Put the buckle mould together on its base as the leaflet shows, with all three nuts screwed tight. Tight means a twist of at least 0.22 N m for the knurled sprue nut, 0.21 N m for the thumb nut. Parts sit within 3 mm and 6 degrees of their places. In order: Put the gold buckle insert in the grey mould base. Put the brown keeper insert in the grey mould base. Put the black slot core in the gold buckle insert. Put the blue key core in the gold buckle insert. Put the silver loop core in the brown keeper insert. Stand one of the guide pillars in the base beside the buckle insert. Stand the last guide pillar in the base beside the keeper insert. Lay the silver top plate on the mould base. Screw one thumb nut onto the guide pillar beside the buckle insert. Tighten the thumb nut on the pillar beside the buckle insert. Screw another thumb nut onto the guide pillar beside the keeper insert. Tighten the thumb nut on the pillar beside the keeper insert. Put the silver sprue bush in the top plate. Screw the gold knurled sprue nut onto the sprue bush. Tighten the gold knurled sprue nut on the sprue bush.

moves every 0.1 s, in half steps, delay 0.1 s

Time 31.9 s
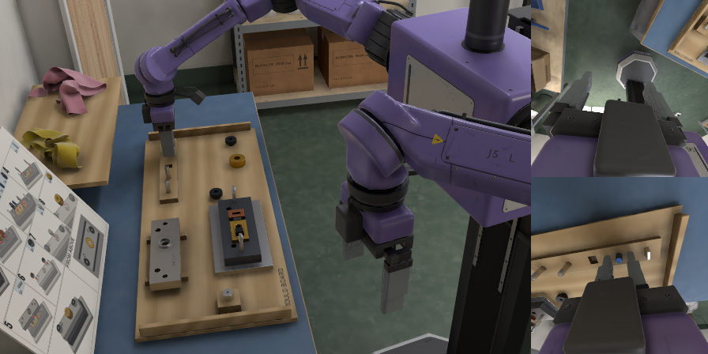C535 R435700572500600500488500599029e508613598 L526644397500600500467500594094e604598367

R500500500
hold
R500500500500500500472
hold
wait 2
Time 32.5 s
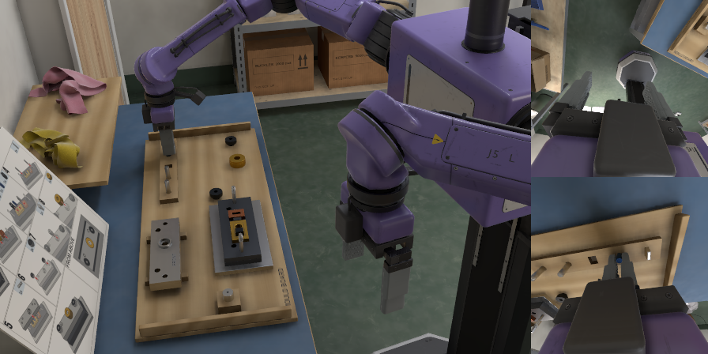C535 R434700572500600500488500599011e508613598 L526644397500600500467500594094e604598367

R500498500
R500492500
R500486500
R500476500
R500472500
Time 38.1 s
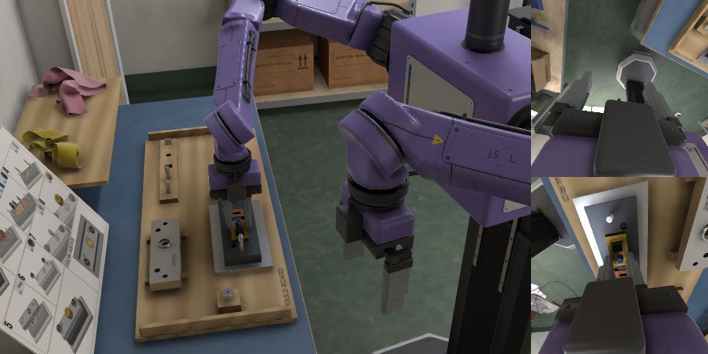C535 R478695493500600500401500488021e493605568 L526644397500600500467500594094e604598367

R500498500
R498484501
R499466505500504500500
R489450525500514500500
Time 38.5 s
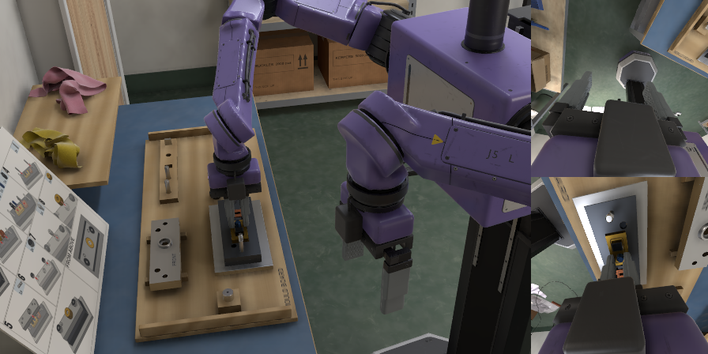C535 R478693493500600500401500488017e493605568 L526644397500600500467500594094e604598367

R476442551500526500500
R461446583500540500500e535488577
R447456607500552500500e542498589
R437470622502560499500e544508588
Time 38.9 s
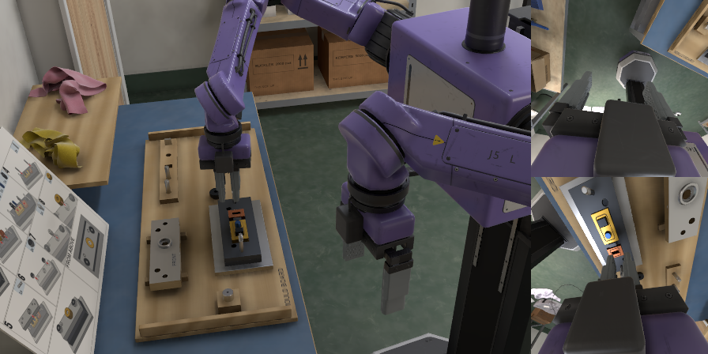C535 R473683503499600500400499507017e498600577 L526644397500600500467500594094e604598367

R433480627502562499500e544514579
R433490627502564499500e541520571
R434496629500564500500
R436500628500564500500
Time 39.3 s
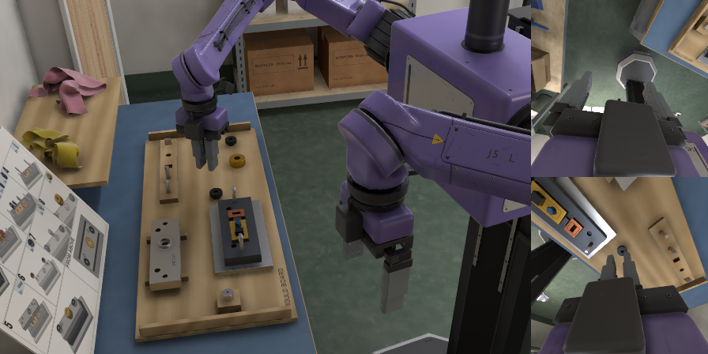C535 R461680526500600499410500544017e506603592 L526643397500600500467500594094e604598367

R436502628502564499500
R437504627502564499500e527522535
R437506627503564501500e521524527
R439514626503564501500e515524521
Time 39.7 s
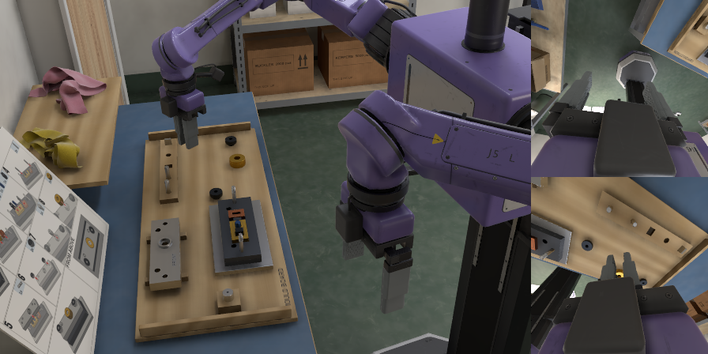C535 R449680549500600499435501576017e512607601 L526644397500600500467500594094e604598367

R440520628503564501500e508520514
R443528621502560499500
R445534613500554500500
R454542592501544502500
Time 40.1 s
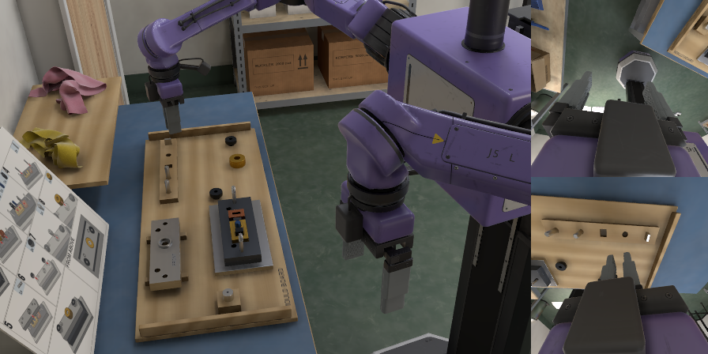C535 R438684572501600499469501595017e514611604 L526643397500600500467500594094e604598367

R465546571501534502500
R480546544503520501500
R488540523503510501500
R495526507
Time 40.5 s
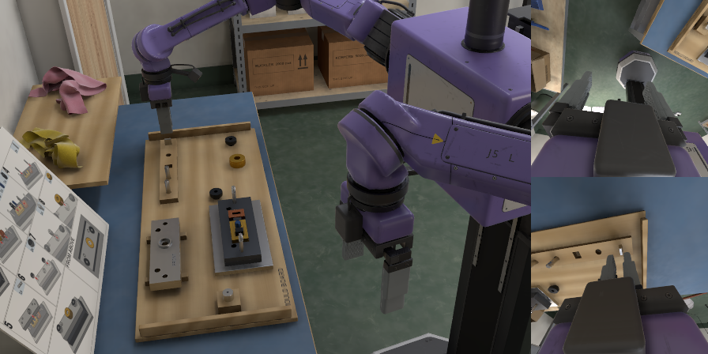C535 R433692584501600499488501599017e511613602 L526644397500600500467500594094e604598367

R498512501
hold
hold
hold
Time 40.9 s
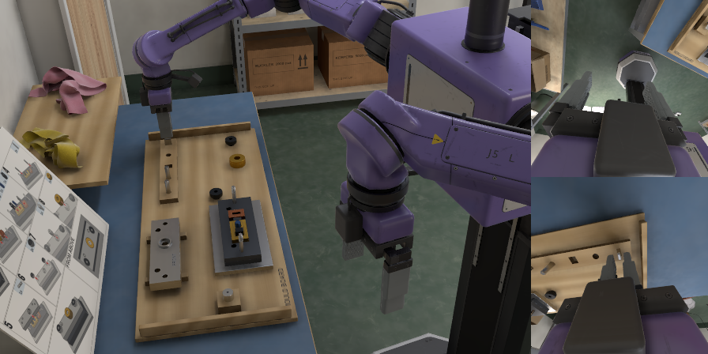C535 R432695584500600500489500599017e510613601 L526644397500600500467500594094e604598367

R500508500
R500516500
R499520498
R499516498
R499514498
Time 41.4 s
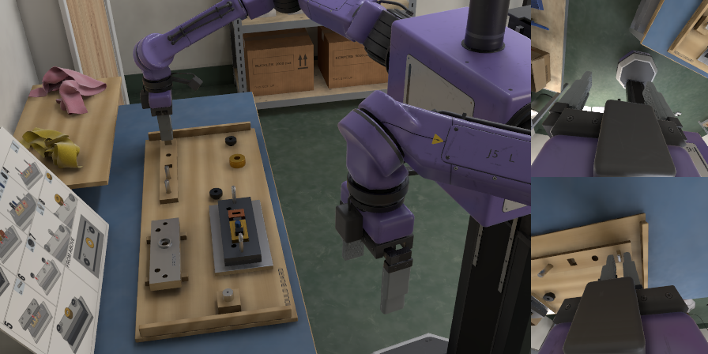C535 R432697584500600500489500599017e510614601 L526644397500600500467500594094e604598367

R500512500
R501508502
hold
hold
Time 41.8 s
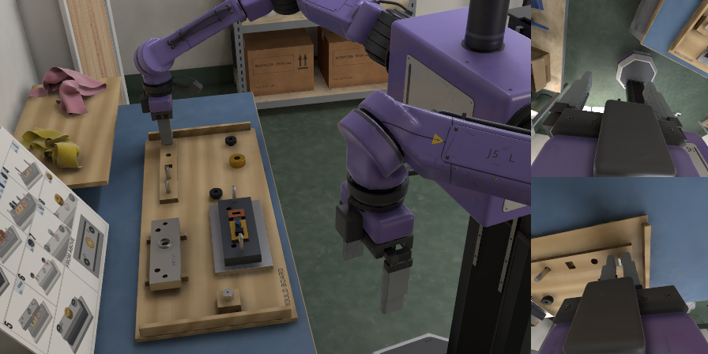C535 R432699584500600500489500599017e509614600 L526644397500600500467500594094e604598367

hold
R502500499500500500483
hold
hold
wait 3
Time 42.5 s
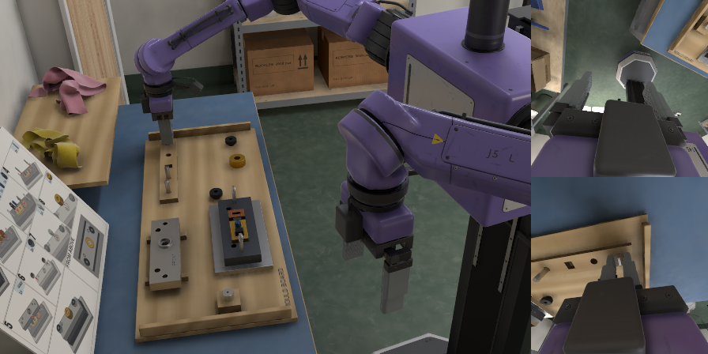C535 R432699584500600500489500599017e509614600 L526644397500600500467500594094e604598367

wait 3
R499494498
R499486498
R501476497
R502472499e510500508
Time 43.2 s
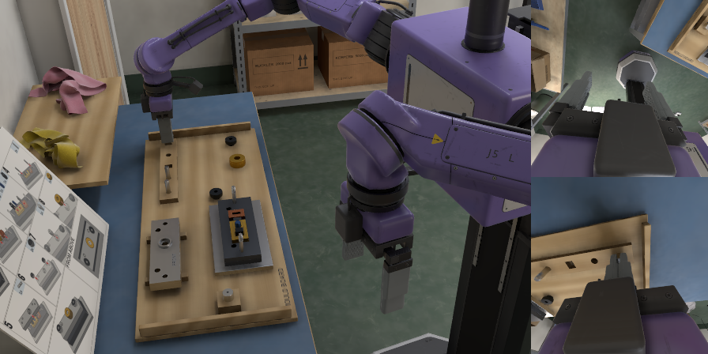C535 R432699584500600500489500599005e509614600 L526644397500600500467500594094e604598367

R502478499
hold
hold
hold
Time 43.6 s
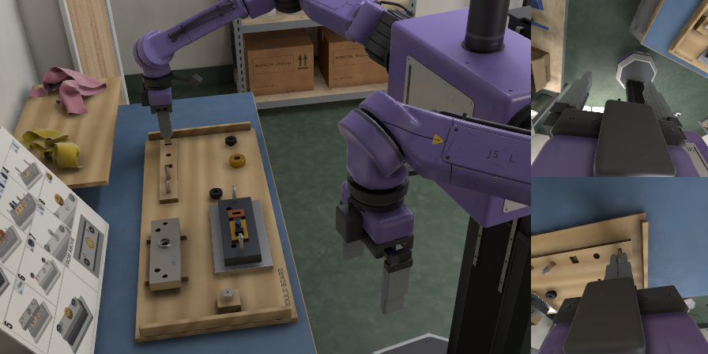C535 R432695583500600500489500599005e510614601 L526644397500600500467500594094e604598367

R502482496
R507464489
R519446468
R531442445
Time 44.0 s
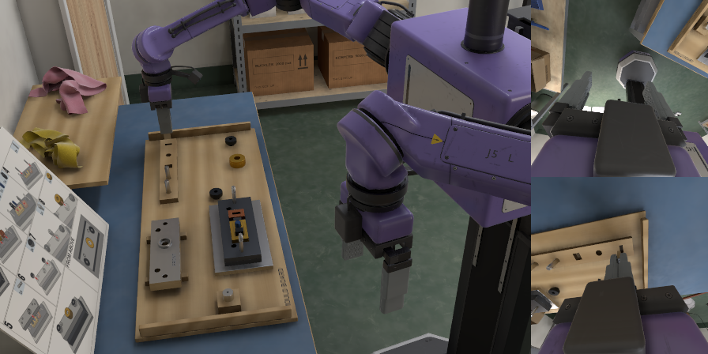C535 R433691582500600500489500599005e511613602 L526644397500600500467500594094e604598367

R541444420
R550450404
R555458396e507480500
R556466393e501480495
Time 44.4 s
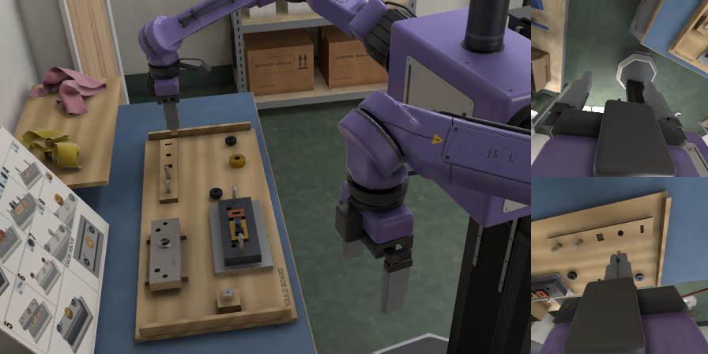C535 R441681568499600500489500599005e515609604 L526644397500600500467500594094e604598367

R557474391e495476487
R558480390e490470478
R559484387e486464471
R562490388e482464464
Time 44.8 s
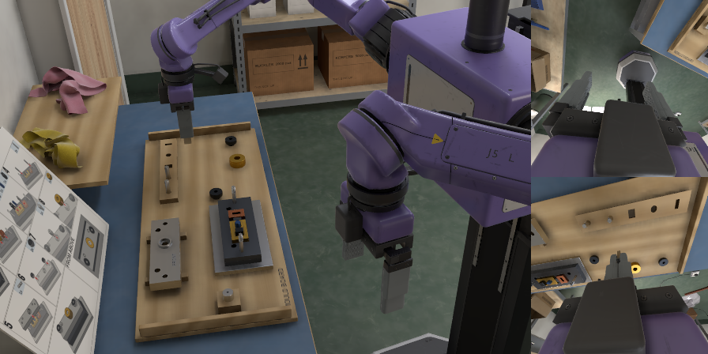C535 R451676548500600501489499599005e514605602 L526644397500600500467500594094e604598367

R563496387e479464459
R564500388e475464452
R563506389e471464443
R559512391e469466435
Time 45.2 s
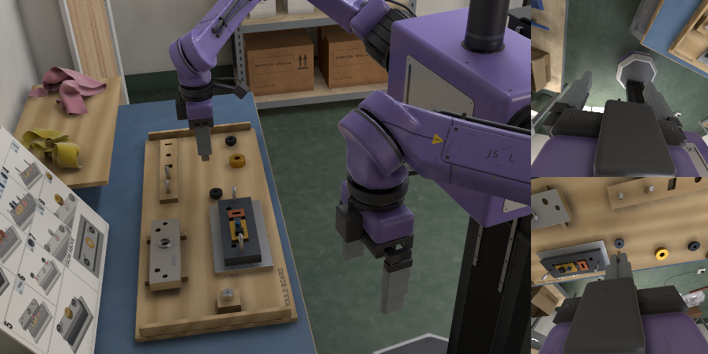C535 R462675528500600501489499599005e510598594 L526643397500600500467500594094e604598367

R558524392e467472427
R554532399e467482427
R546544415497498499500
R534550439
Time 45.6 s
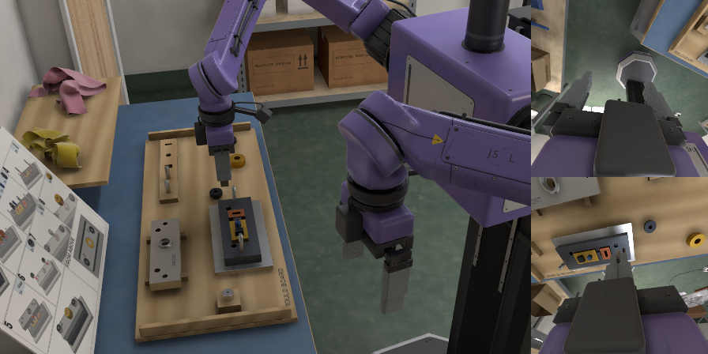C535 R473680509500600501489499599005e504592581 L526644397500600500467500594094e604598367

R521548465
R510540485
R502526496
hold
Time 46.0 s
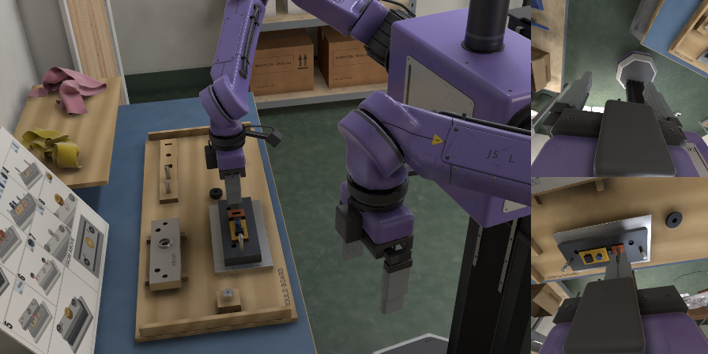C535 R476688503500600500488500599005e500593573 L526644397500600500467500594094e604598367

hold
hold
R502502499
R502506496
R503510498
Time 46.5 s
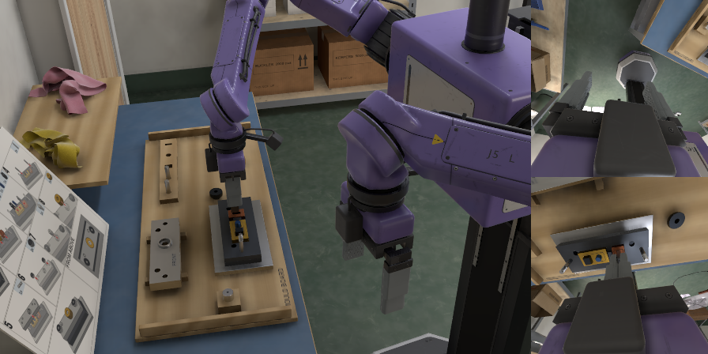C535 R476689502500600500488500599005e500593573 L526644397500600500467500594094e604598367

R502510499
hold
hold
hold
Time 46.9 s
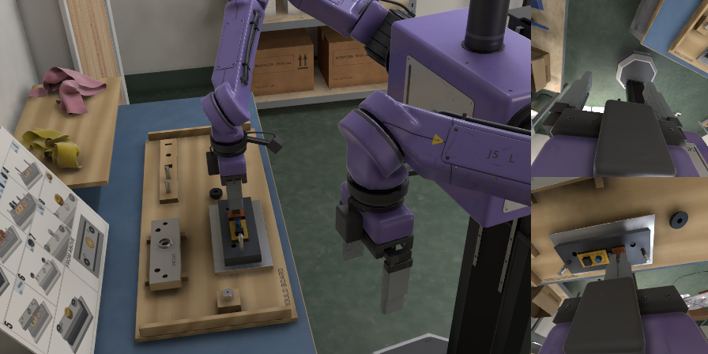C535 R476690502500600500488500599005e499594572 L526644397500600500467500594094e604598367

R502506499
R502512499e495508499
R500516500e492512498
R498516501e495510499
R498514501e496506498
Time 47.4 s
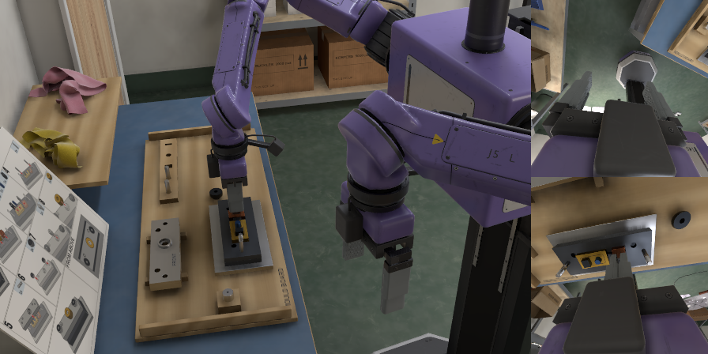C535 R477692502500600500488500599005e498595572 L526644397500600500467500594094e604598367

R500512500e496506498
hold
hold
hold
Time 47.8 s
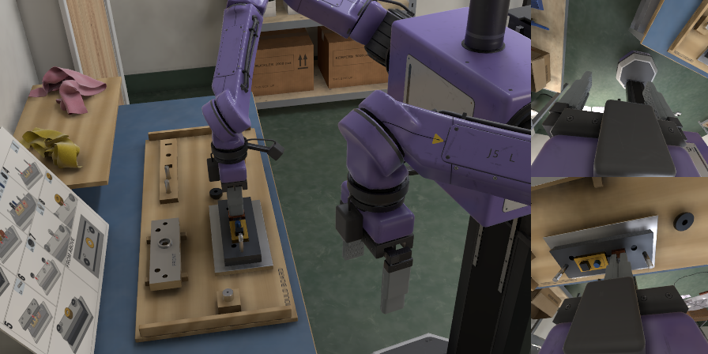C535 R476694502500600500488500599005e498596571 L526643397500600500467500594094e604598367

R500502500500500500514
R500502500500500500506
hold
hold
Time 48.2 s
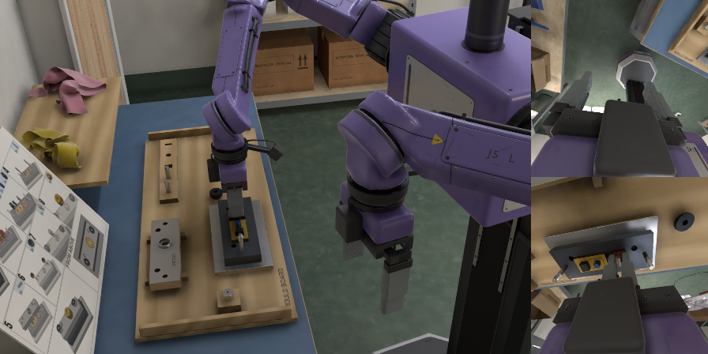C535 R476694502500600500488500599011e498596571 L526644397500600500467500594094e604598367

R500496500
R498482501
R495464503
R480446521
R462438543e525490548
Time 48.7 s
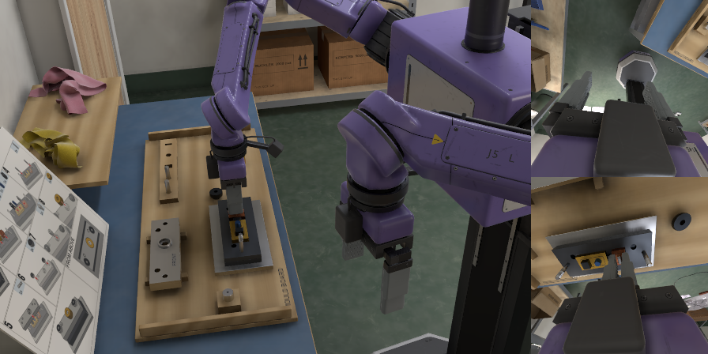C535 R476691502500600500488500599011e498595572 L526644397500600500467500594094e604598367

R441446569e526504561
R427460585e523518563
R418476594
R415484596
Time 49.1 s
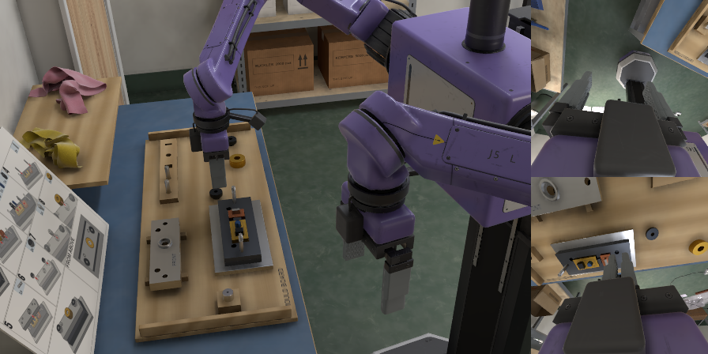C535 R467681513500600499488501599011e503595582 L526644397500600500467500594094e604598367

R415492596
R414500594e504528527
R414512592e497532518
R415526589e492534510
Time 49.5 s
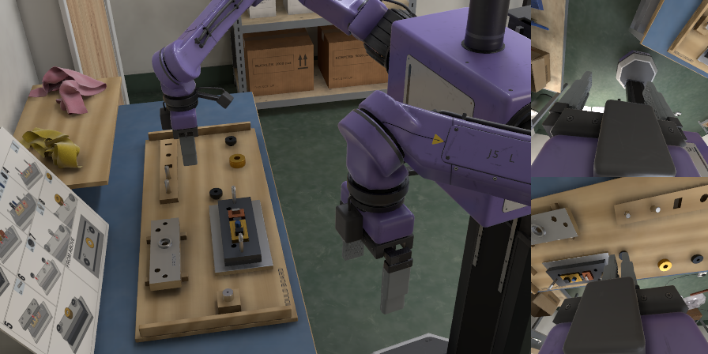C535 R451679530500600499488501599011e505599589 L526644397500600500467500594094e604598367

R426540576
R442550559
R465548535
R484542516
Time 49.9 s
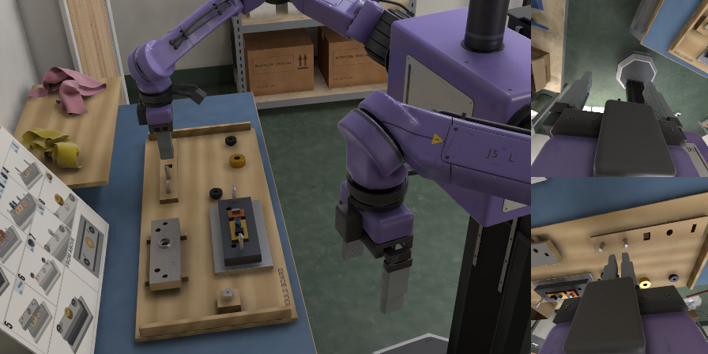C535 R437686544501600499488501599011e503605590 L526644397500600500467500594094e604598367

R496526505
hold
hold
hold
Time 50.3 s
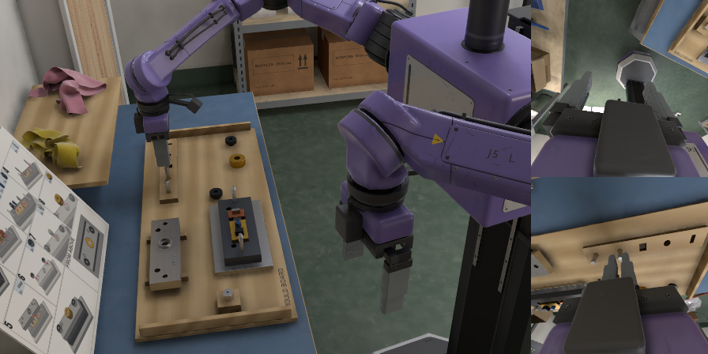C535 R435691546500600500488500599011e502607589 L526644397500600500467500594094e604598367

R500500500500500500515
hold
hold
hold
